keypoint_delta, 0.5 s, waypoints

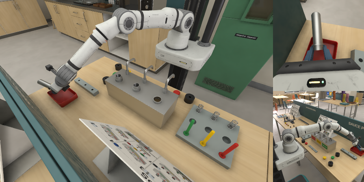R -492 503 534, -67 70 23, 33 0 95, 31. Base. Camera 556, -1 70 72, 100 2 0

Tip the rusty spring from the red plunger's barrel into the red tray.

R503513499496483536475482477 B500500500
